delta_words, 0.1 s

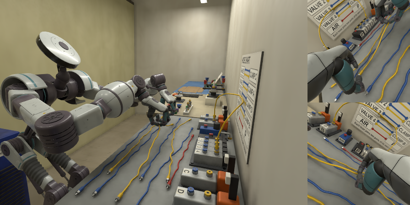R 34 348 955, 5 100 -1, 96 -5 -29, 0, tips 24 48 134, 28 67 136, 9 54 83. L 98 361 1219, 0 100 0, -71 0 70, 15, tips 24 -33 133, 25 -84 135, 9 -54 93. Base. Camera 433, 0 22 98, 100 -1 0

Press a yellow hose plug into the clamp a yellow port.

R up 54 cw 1t501508496i501492495m500500497 L left 2 near 6 tipaway 0 close 1t500500500i500502500m500500500 B500500500
